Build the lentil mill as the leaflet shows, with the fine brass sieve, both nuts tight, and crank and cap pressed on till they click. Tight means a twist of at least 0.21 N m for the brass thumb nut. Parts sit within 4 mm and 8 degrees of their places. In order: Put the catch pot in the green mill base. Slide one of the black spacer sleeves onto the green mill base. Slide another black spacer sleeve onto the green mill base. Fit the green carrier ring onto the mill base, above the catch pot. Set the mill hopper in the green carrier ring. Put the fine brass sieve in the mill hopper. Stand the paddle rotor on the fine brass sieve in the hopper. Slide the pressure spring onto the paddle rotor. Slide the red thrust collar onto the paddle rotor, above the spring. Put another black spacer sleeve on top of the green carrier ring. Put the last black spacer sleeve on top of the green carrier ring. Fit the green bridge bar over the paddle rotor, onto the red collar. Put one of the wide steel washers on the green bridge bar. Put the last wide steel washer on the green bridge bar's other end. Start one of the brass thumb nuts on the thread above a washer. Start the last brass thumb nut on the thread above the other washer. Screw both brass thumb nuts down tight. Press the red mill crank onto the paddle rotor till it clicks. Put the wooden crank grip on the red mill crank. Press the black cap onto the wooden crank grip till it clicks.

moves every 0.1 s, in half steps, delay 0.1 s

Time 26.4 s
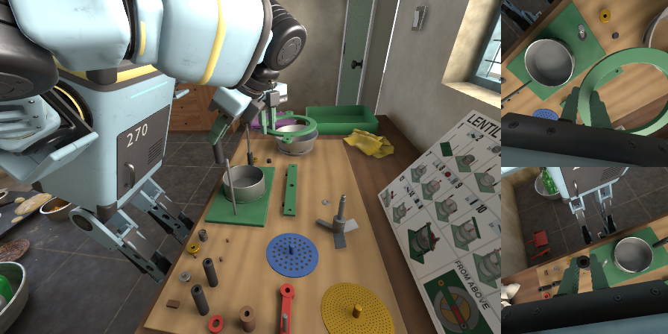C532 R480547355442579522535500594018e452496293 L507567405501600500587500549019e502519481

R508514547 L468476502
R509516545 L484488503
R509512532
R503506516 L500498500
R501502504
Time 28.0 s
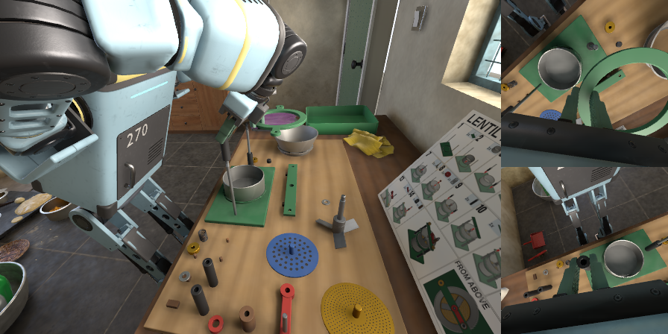C532 R482553365442578522535501594018e459498300 L502562405500600500587500549019e501516482

hold
R500502500
hold
hold
R500520500
R500544500
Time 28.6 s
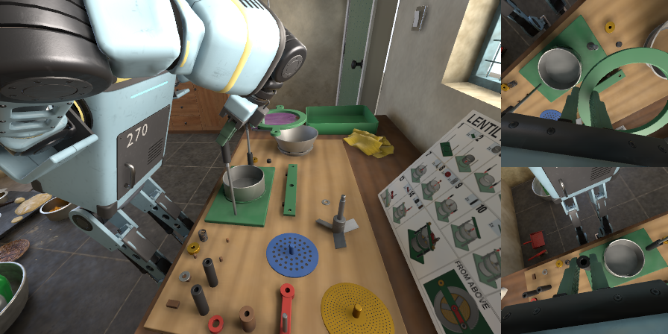C532 R482554365442578522535500594018e459498300 L502562405500600500587500549019e501516482

R500568500e511526499
R501582498e514530502 Le499490497
R500590500
R500592500
R500590500
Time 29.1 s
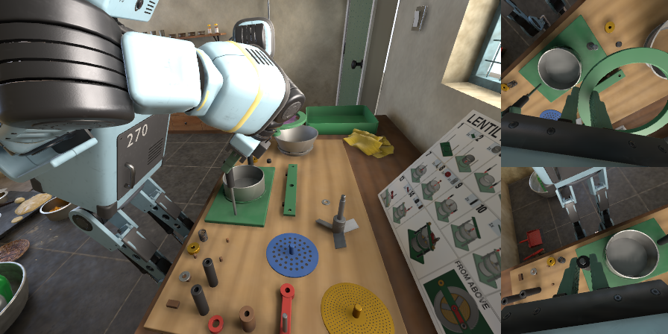C532 R482575365441578521535501594018e462506300 L502562405500600500587500549019e501515482

R500588500
R500576500
R500562500
R501544498
R500528500500500500514
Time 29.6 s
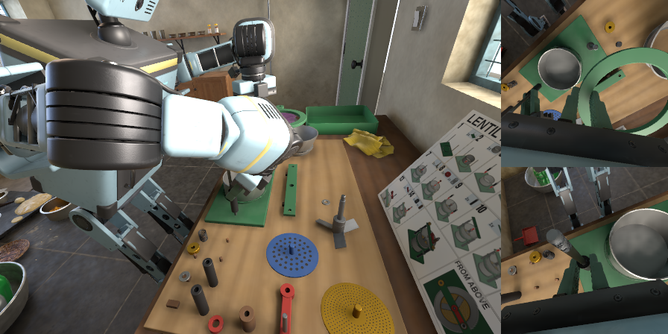C532 R482594365441578522535501594018e466518302 L502562405500600500587500549019e501515482

R500514500500498500513
hold
hold
R500498500 L499498497
R505490497 L485492489
R513482494 L469486479501502498500
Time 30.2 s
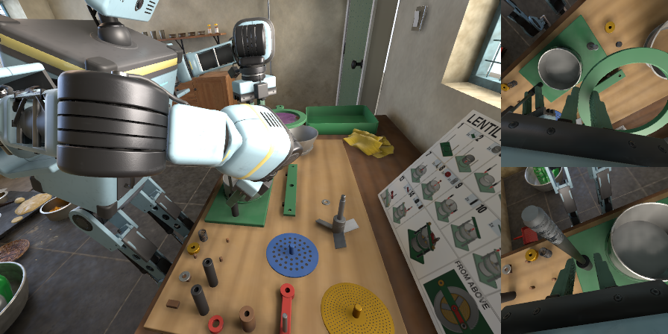C532 R482598365441578521534501594031e467520302 L502562405500600500587500549019e501515482

R521486488499498497500e501488504 L447482462
R527494481499494496500e503486509 L431484448501504498500
R534498471499484491500e506492513 L422492443
R544500462496474486500 L420500443
R556502455495470484500 L423510446501502498500
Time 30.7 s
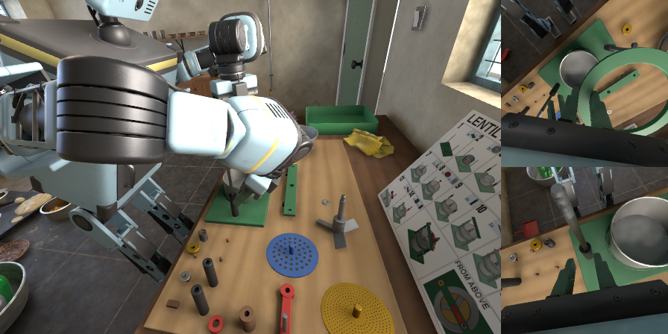C532 R488595361443580517529500596031e468518304 L487559395501600500588499548019e501512470

R565502449497468482500 L433518453501504498500
R566504446499468483500 L452520466
R563504447499468483500 L471516478
R564504445500468481500 L486508491
R560504444500468481500 L496502499
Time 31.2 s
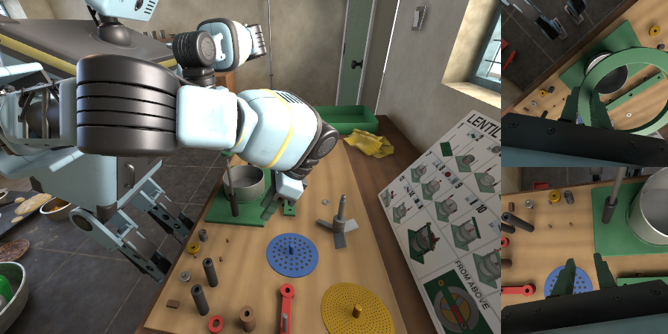C532 R504596347454589501501500600031e470518307 L471564384501600500589499546019e500512455

R557504441500468481500
R553504441502468482500
R546504443503472484500
R535506450504476487500
R526506464503482490500e496500492
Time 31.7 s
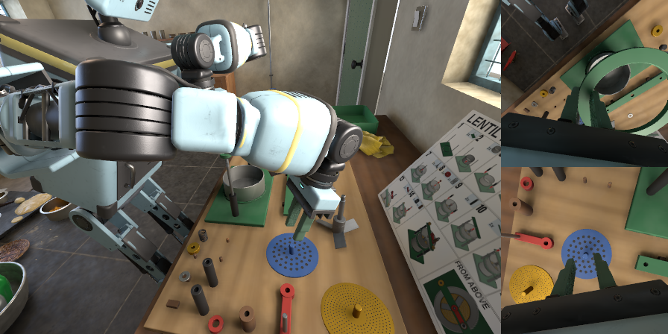C532 R519597332470595491472500596031e469519306 L471564383501600500589499546019e500512455

R518504476502488494500e497498497
R509500490499494496500
hold
hold
hold
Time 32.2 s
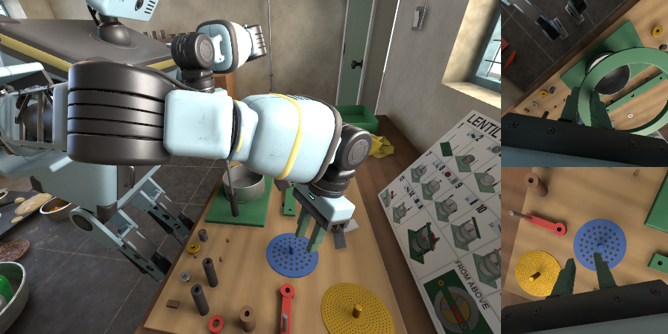C532 R523597326476596489463501593031e468519305 L471564383501600500589499546019e500512455

L500500500
L500506500
L500510500503500499500
L500510500
L502508501
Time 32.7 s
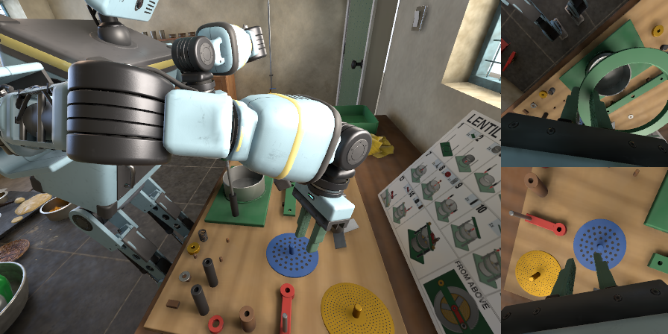C532 R523597326476596489463501593031e468519305 L471566383501600501589499546019e500513454

L501508503
L499508502
L500508500
L500506500
hold
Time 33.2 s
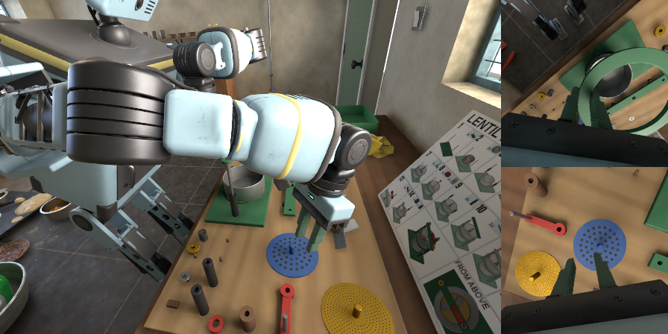C532 R523597326476596489463501593031e468519305 L471568384501600501589499546019e500514454

hold
hold
R508494488503494499500 L500514500
R516490476504488495500 L500532500
R526486460505482491500 L500552500
R534486448506476487500 L500564500
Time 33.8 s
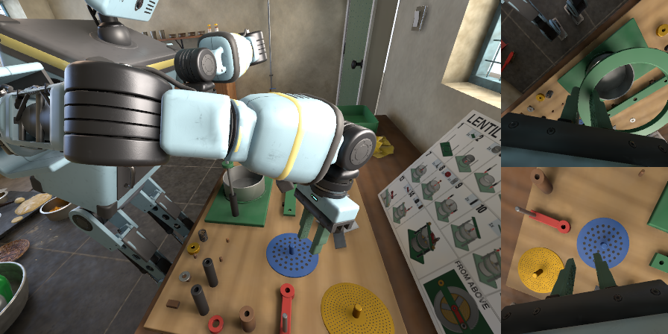C532 R524596324478597490459500591031e468519304 L471572384501600501589499546019e501516454

R540496435506474487500 L500568500
R540512433508474488500 L500566500
R538524441508474488500 L500552500
R533530450509472486500 L500538500
R529532457510472489500 L500526500
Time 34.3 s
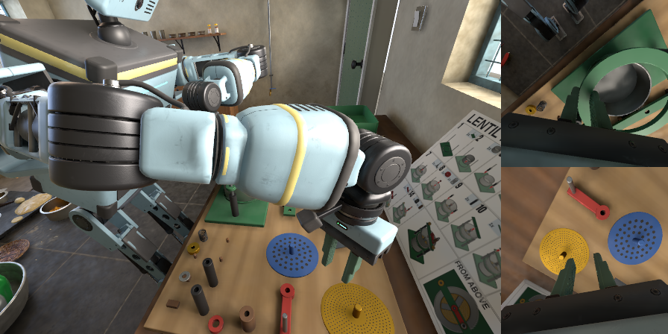C532 R533596309489599493441500581031e466523300 L471588384501600501589499546019e501526453

R525530462509476490500 L500518500
R519524473507482492500 L502508501
R514516482504488493500
R507508490503494497500
hold
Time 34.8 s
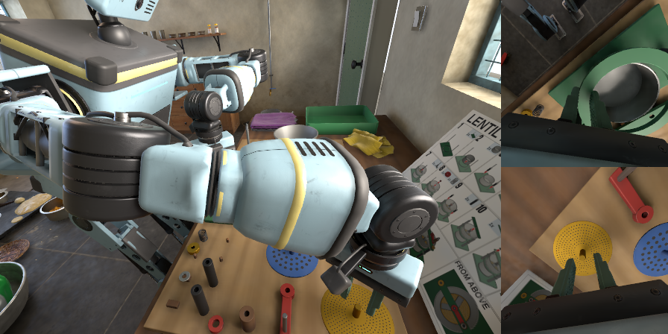C532 R540604299500600499425500566031e466530299 L471593383501600501589499546019e502528453

L500500500
R500500500
R500502500 L500502500499500502514
R500518500 L500502500499500502513
R501534503
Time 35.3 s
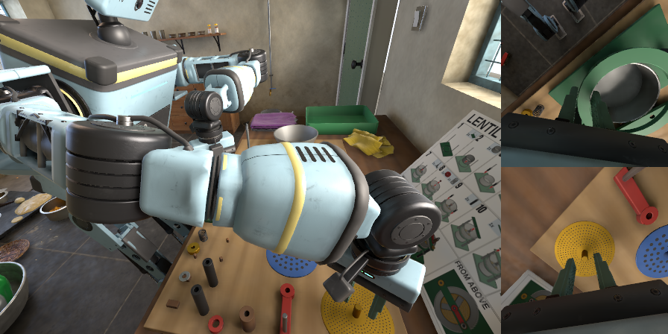C532 R540605298500600500424500565031e466531299 L471593383501600500589499546030e502528453

R499540502
R499532502498500499500
R499518502
hold
hold
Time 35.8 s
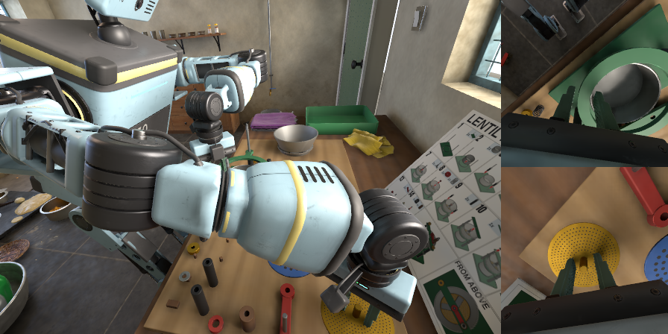C532 R540613299500600499424501565031e467535301 L471593383501600500589499546032e502529453

R500500500500500500469
hold
hold
hold
R500498500 L500496500
R500486500 L500482500
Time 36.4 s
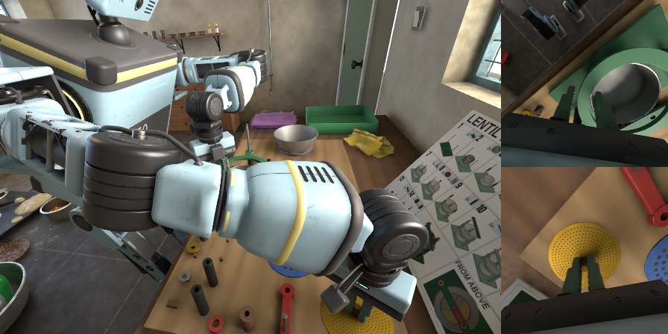C532 R540613299500600499424501565011e467535301 L471593383501600500589499546032e502529453

R498474499 L501470503501498498500
R492468499500494500500 L504470506501496498500e500474506
R487466502500486500500 L511478510501494498500
R482456505500478500500 L524488518503492497500
R475448507500470500500 L534494530504488495500
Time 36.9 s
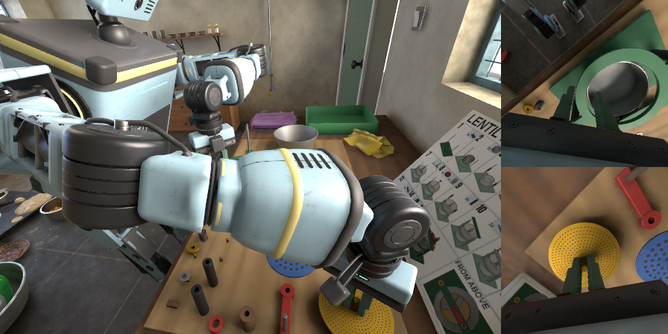C532 R539606299500600499421501562011e465530298 L472587384502600501587498549032e502524455

R468440507502466501500e471450466 L549496543504478493500
R464434507501464503500e465452466 L563496554507472492500
R460432508499464502500e461458464 L572498563509468490500
R458432507500464500500e462458467 L577502567510468489500
R460436506502464501500 L580502570509470490500
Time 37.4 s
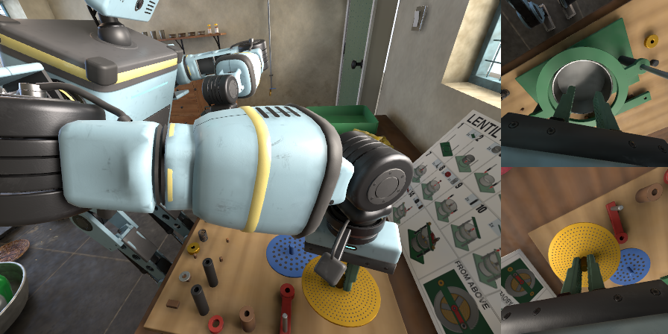C532 R531592301500600499407501538011e456519288 L484586395507600506577491563032e503521467

R462446507501464503500 L580500570509470490500
R462450507499464502500 L580500572511470491500
R460446506500464500500 L579498569511468491500
R460450506500468500500 L578502571513468494500
R464454507500472500500 L580506572513468494500
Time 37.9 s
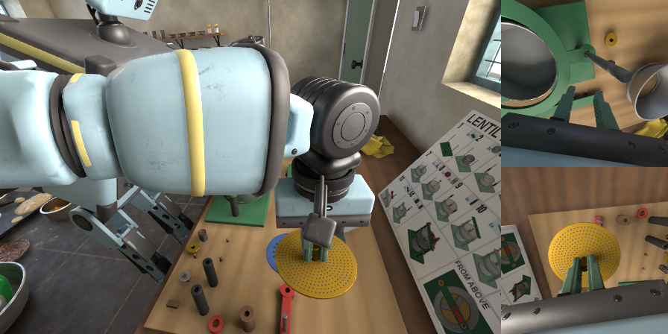C532 R520575303501600499400501501011e446511281 L508587415512597519552477582032e502520481

R475466507499478502500 L580512572513470494500
R486478506501486503500 L577518569513470494500e497500516
R493490502 L568522562512472495500e499504508
R498496499500498500500 L557522552509476497500
L540518538507482498500
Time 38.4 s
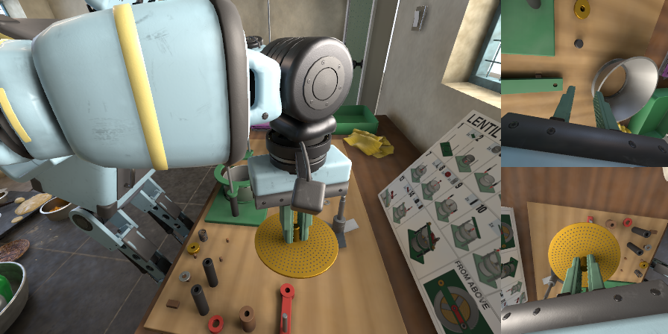C532 R514567304500600500401500484011e441508278 L529590434509594533526466590032e501521487

L528512524505488497500
L513508511
L505502504
hold
hold
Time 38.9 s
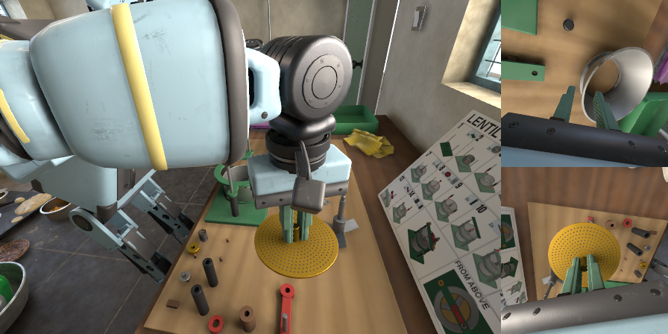C532 R513567304500600500401500484011e441508278 L535593439507592537517462591032e501523487

L501516504
L503532511
L502538513
L503530511
L502516507
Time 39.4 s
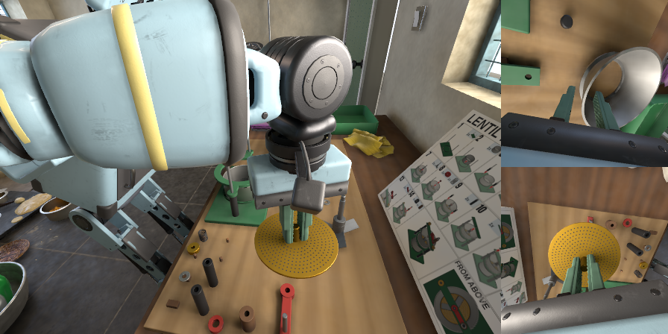C532 R514567304500600500401500484011e441508278 L536599442507593537517462591032e501525488

L499506502
hold
L498500499500500500468
L500500500
hold
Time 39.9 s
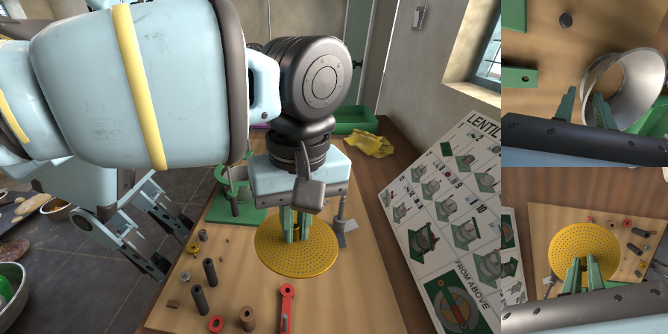C532 R513567304500600500401500484011e441508278 L536601442507593537517462591022e501527488

hold
hold
hold
L501498498
L499484497
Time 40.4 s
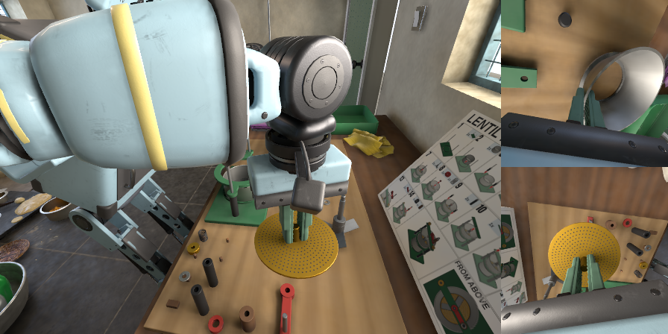C532 R513567304500600500401500484011e441508278 L536601442507592539517461590005e501526488

L500468494
L502458488
L504454476503498499500
L509452459497492501500
L514450444489482501500
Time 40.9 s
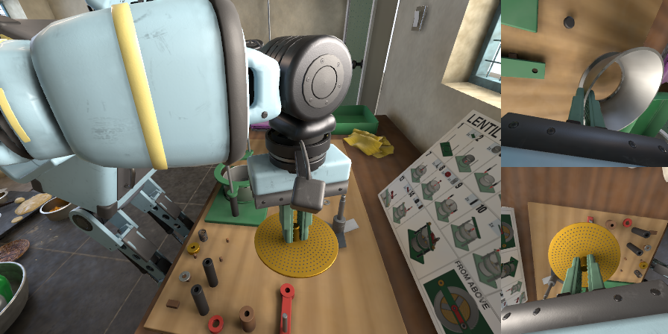C532 R513567304500600499401500484011e441508278 L536592438506593536516463592005e501523487

L520446431483476501500
L526440420481474500500
L528438414481474500500
L528438412482472498500
L528440412480472496500
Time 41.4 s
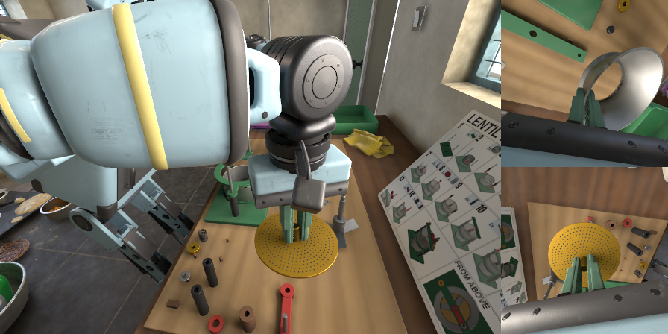C532 R514567304500600499401500484011e441508278 L542578420499598522497478597005e502519474

L524442411480472496500
L517448413481472494500
L507456412483472494500
L491466411495472496500
L472478409508472502500
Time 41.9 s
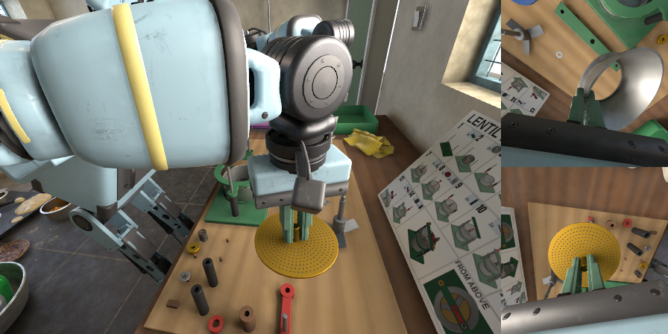C532 R514567304500600499401500484011e441508278 L547563394499600502467498594005e501516456

L450496421515474505500
L433510441518476508500
L422518467520474511500
L414524485519472512500
L406532499519472512500e506510513
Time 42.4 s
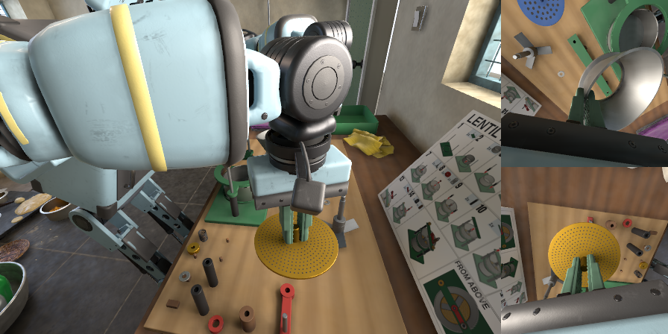C532 R513567304500600500401500484011e441508278 L531565378490598515445482582005e494516434

L401538506518472514500e510512522
L405536509516474516500
L413532510514478515500e508514520
L435520506511484512500e503500511
L456512505508490509500e500498506
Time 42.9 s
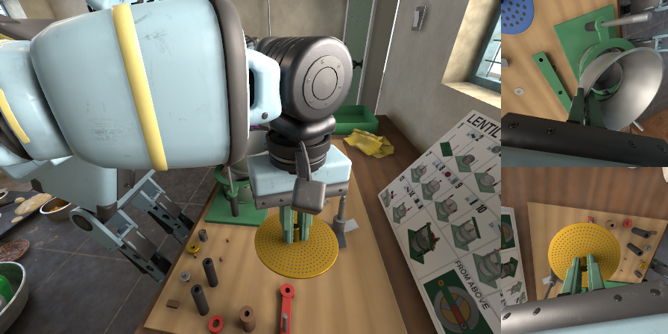C532 R514567304500600500401500484011e441508278 L507574379475594524431465563005e497519439

L478506503e499496502
L491502501
hold
L500498500501500503500
hold
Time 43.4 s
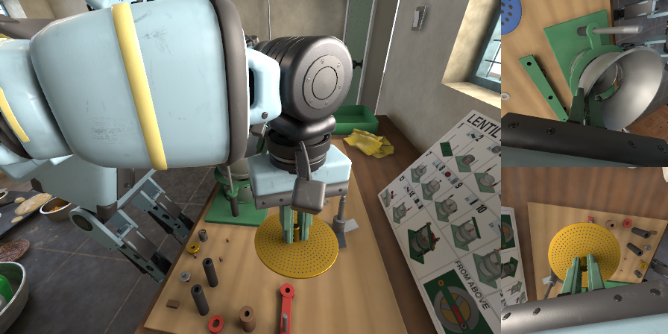C532 R514567304500600500401500484011e441508278 L503576379472593525430462560005e497519440

hold
hold
L497502501503500503500
L497506501504498506500
L497510501
L499510502
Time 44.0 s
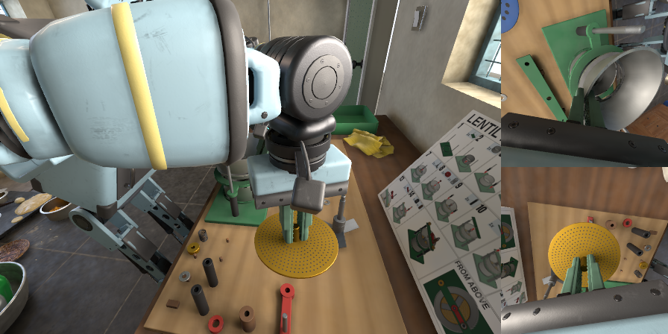C532 R513567304500600500401500484011e441508278 L503577380469592526430460559005e497519439

L499508502
L500506500
L500508500
L498508499
L498508499
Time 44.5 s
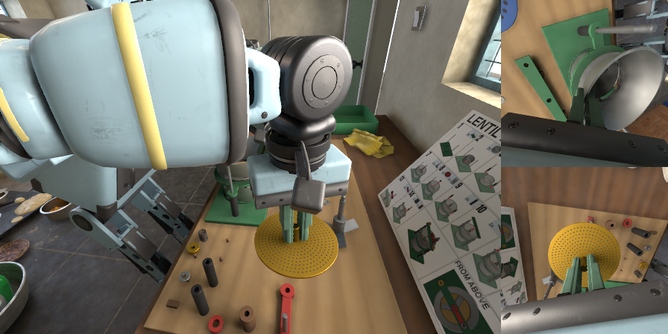C532 R514567304500600500401500484011e441508278 L503579380469592526430460559005e497521439

L500508500
L500508500501500503500
L499508502
L499506502
hold
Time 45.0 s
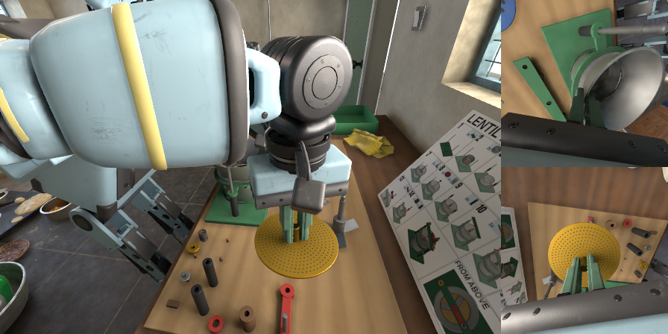C532 R514567304500600500401500484011e441508278 L503582380469591526430459559005e497523439

hold
L500498500
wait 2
L500498500501500503500
L500498500501500503517
L500500500500500500500
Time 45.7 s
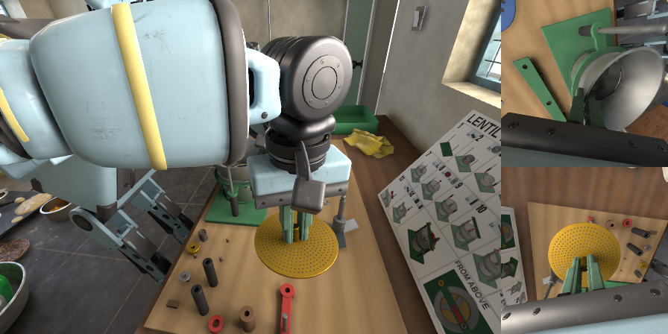C532 R513567304500600500401500484011e441508278 L503582380469591526430459559005e497523438

hold
hold
hold
L503492499
L508476494
R498498512 L516466497499500497500
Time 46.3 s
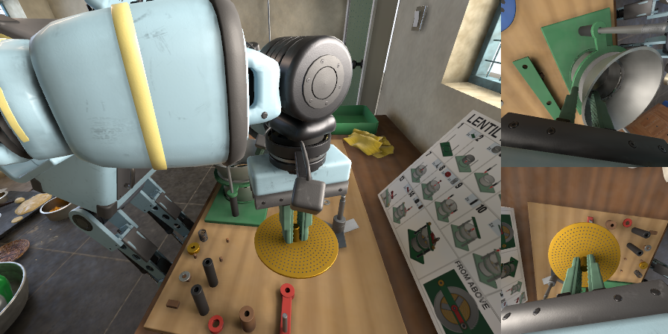C532 R514567304500600500401500484011e441508278 L503581379469591526430459559022e497523438

R496494532 L521464507497496497500
R495488561 L527468526490488497500
R494482584 L537476543483480494526
R493480599 L538484552482476492500
R494480605e533476536 L534488551482476492500
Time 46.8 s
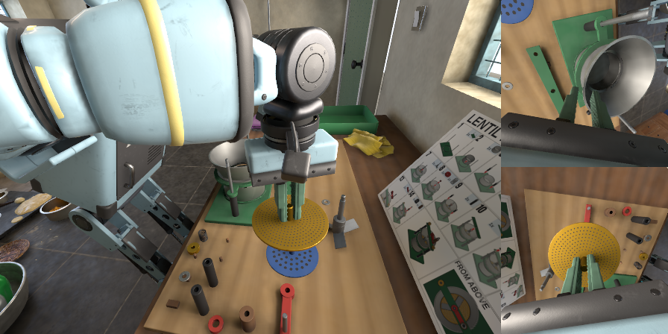C532 R512565316500600499401500484011e444506281 L510573384470594518425465556027e499518447

R487480605502500501500e533472540 L528492543485482493500
R483482606e531474541 L524496537491488495500
R476486606e531480541 L521508534495492496500
R470490606e530480543 L521522534495494496500
R464490604e528478545 L521534532491488495500
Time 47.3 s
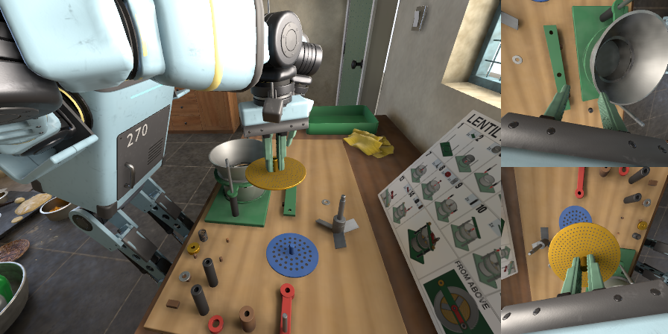C532 R510561341500600500401500484011e453500292 L517571394474596503415475547048e502517465

R459498600e527480547 L520544530486480491500
R454500599e526482548 L524550531483476488500
R450502597e526484550 L528556536482474486500
R453516594502500501500e528490555 L530560539483474486500
R457534589e532498558 L528558538483476486500
